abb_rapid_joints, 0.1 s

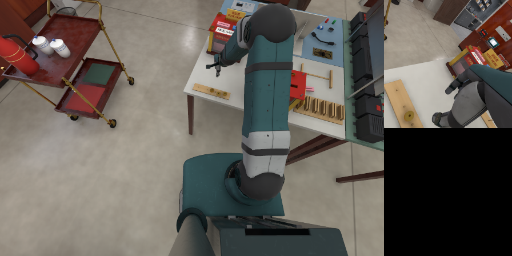R joints -2 47 99 -3 -2, 673 33 994, 0 -2 -100, 100 6 0, 28, tips 15 17 124, 15 76 125, 6 44 75. Torso joints 788. Base. Head 0 66. Camera 0 173 1716, 41 0 -91, 0 -100 0
MoveAbsJ [-1.8,46.8,99.4,-3.1,-2.0], vmax, fine, tool0;
g_MoveTo 27.8;
Set_thumb [15.1,17.1,124.0];
Set_index [15.3,76.2,125.1];
Set_middle [6.4,43.5,74.6];
Set_torso [787.5];
Set_base [0.0,0.0,0.0];
Set_head [-0.1,65.9];

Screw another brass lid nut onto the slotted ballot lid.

MoveAbsJ [-2.5,53.6,96.8,-7.4,-1.5], vmax, fine, tool0;
Set_thumb [15.2,16.7,124.0];
Set_index [15.1,75.9,125.2];
Set_middle [6.4,43.5,74.7];
